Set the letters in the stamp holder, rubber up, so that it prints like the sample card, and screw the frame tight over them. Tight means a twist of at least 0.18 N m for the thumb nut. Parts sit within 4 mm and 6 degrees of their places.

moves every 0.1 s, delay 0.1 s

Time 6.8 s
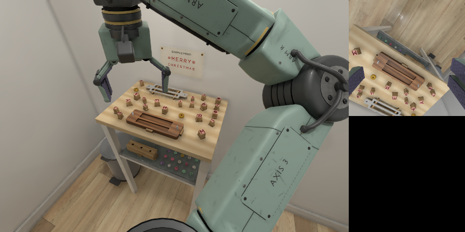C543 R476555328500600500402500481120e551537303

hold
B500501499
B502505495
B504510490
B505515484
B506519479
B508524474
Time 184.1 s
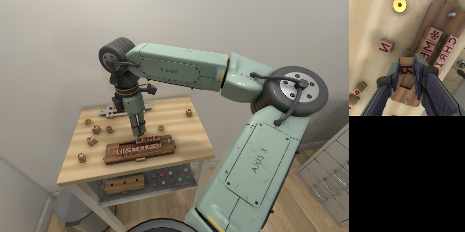C543 R465599341501600500549500413022e549546310

R491500490500517500500e497502504
R492500490500517500500e497494500
R493502490500516500500
R496506493500511500500
R498510495500506501500
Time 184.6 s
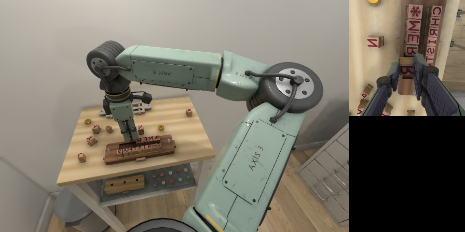C543 R461600335501600500522500403022e547544311

R500511497
R501510498500501500500
R501508499
R500505499
hold
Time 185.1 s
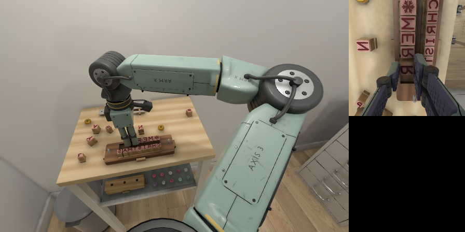C543 R461605334501600500520500402022e548545311

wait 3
R500501500
R500502500
R500502500
R500502500
R500502500
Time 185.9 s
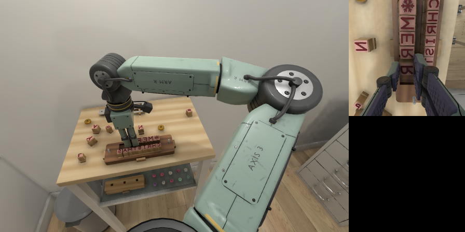C543 R461606334500600500520500402022e548546311

R500502500
R501502501
hold
hold
R502500501
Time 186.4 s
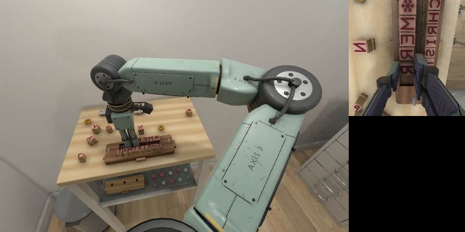C543 R461607334500600500520500402022e548546311

R502500500
hold
hold
hold
hold
R501500500500500500514
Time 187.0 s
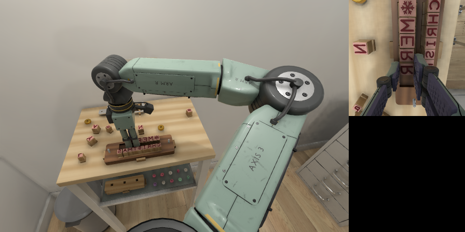C543 R462607334500600500520500402022e549546310

R501500500500500500503
R500500500
hold
hold
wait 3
R500497500
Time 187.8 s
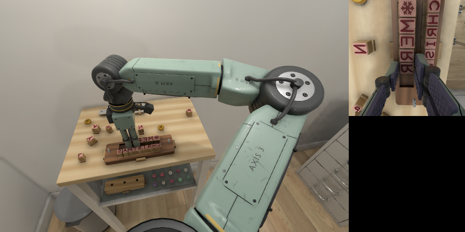C543 R462607334500600500520500402025e549546310

R499493500500499500500
R497491501500496500500
R495492501500492500504
R493495501500487500500
R491497501500484500500
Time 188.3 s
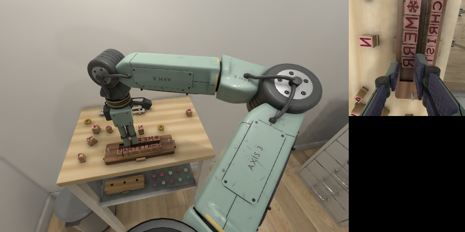C543 R460603335500600501531500405028e547546311

R490498501500483500500e492508511
R489499501500483500500
R489499501500483500500
R489499502500483500500
R489499502500482500503
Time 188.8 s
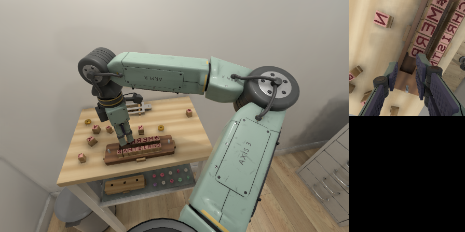C543 R454603336500600500562500422029e542549317

R490499502500482500500
R490500501500483500500
R490500501500483500495
R489500501500483500500
R489500501500483500500
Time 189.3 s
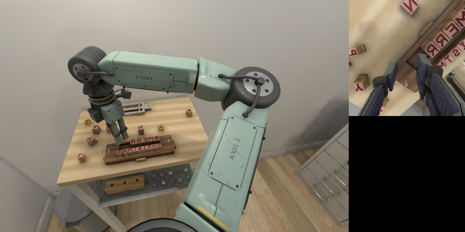C543 R449602336500600500583500444027e537552321

R490500501500483500500
R490500501500484500500e490509508
R489500501500483500500
R489501502500483500500
R490501502500483500504
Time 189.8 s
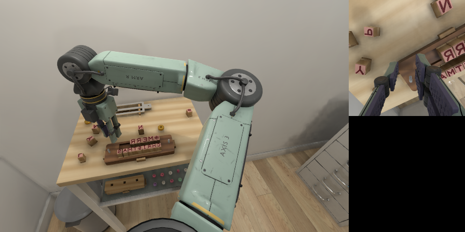C543 R443602337501600500596500473027e531555325

R490501501500483501500
R490500501500483501500
R489500501500483500500
R489500501500483500500
R490501502500483500500
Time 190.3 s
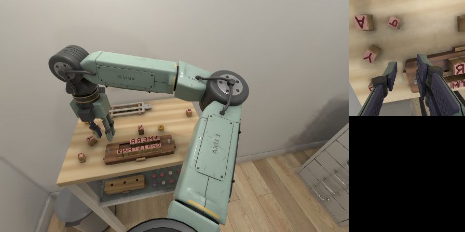C543 R437603337500600500600500504031e526557328

R490501502500483500500
R490501501500483500503
R489500501500483500503e491497502
R489500502500483500503e492490500
R490500501501483500496e492492501
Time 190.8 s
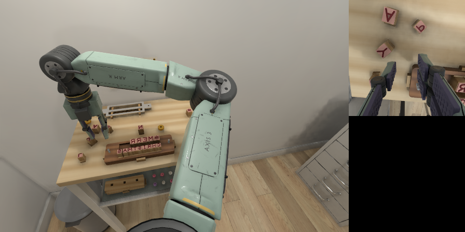C543 R432603338500600500593500536035e520557330

R490500501500483500500
R490500501500483501500
R489500502500482501500
R490500502500483500500
R489501502500483500500
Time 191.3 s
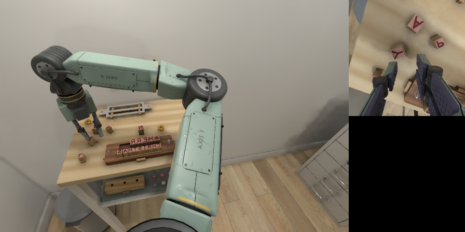C543 R426603339500600500577500564030e515558332

R490501502500483500500
R490501501500483500504
R492503501500487500500
R495506501500491500500
R498507500501495500497
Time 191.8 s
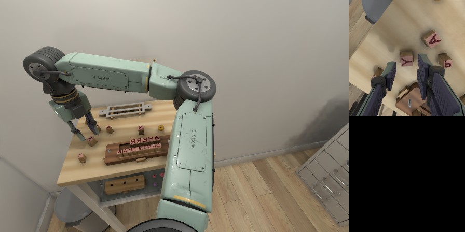C543 R422605340500600499557500582034e510560333

R499506500
hold
R501501500
hold
hold
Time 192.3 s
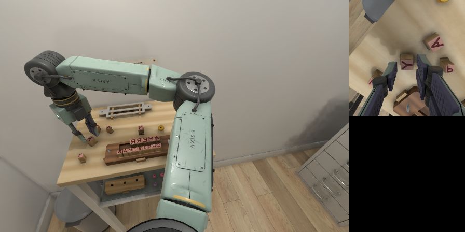C543 R422606340500600500556500583031e510561333

hold
R500501500
R500502500
R500504499499499500500
R500506499499498500500
R500506500500498500500
R500506501
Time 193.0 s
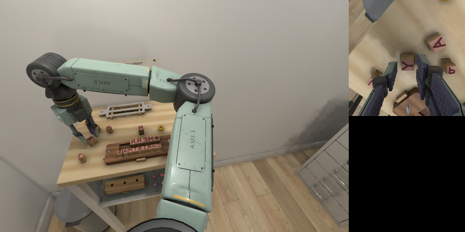C543 R422608340500600499555500584031e510562334

R500506501
R500505500
R500503500
hold
hold
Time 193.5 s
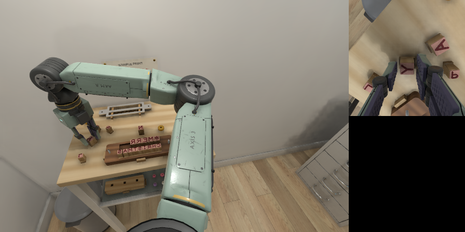C543 R422611340500600500554500584031e511563334

hold
R499500500500500500488
hold
R500500500
hold
hold
